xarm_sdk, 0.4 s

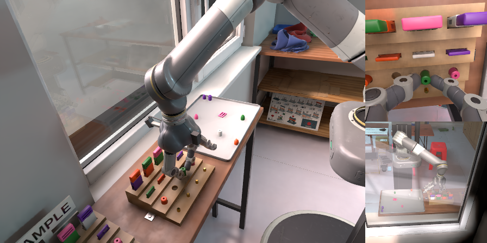R 523 262 56, -2 -6 -100, -18 -98 6, 13, tips 0 -20 175, 30 117 163, 0 16 178, -30 115 165. Camera 271 692 552, 40 -72 -56, -90 -44 -8
arm.set_servo_cartesian([523.2, 262.5, 55.6, 176.7, 0.4, -10.4])
arm.set_gripper_position(71)
arm.move_thumb(0.0, -20.0, 175.4)
arm.move_index(30.3, 117.2, 163.1)
arm.move_middle(0.0, 16.0, 178.1)
arm.move_ring(-30.3, 114.8, 165.3)

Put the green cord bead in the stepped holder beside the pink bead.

arm.set_servo_cartesian([523.4, 262.7, 52.7, 176.7, 0.4, -10.4])
arm.set_gripper_position(53)
arm.move_thumb(0.0, -18.8, 174.9)
arm.move_index(30.3, 117.1, 163.2)
arm.move_middle(0.0, 13.4, 176.7)
arm.move_ring(-30.3, 120.1, 160.3)
